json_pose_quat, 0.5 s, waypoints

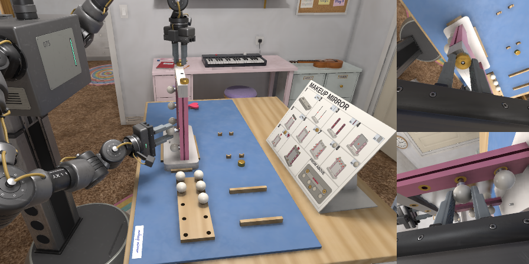R 501 -105 951, 67 74 0, 0 0 -100, 29. L 512 117 1135, 0 -1 -100, 87 -49 0, 25. Base. Camera 672 -888 1386, -8 87 -48, 100 9 0
{"right": {"position": [0.501, -0.105, 0.951], "rotation": [0.661, -0.659, 0.252, -0.254], "gripper": 0.029}, "left": {"position": [0.512, 0.117, 1.135], "rotation": [0.003, 0.862, 0.506, -0.001], "gripper": 0.025}, "base": [0.000, 0.000, 0.000]}

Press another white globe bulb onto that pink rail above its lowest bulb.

{"right": {"position": [0.512, -0.102, 0.952], "rotation": [0.661, -0.660, 0.252, -0.254], "gripper": 0.000}, "left": {"gripper": 0.000}}
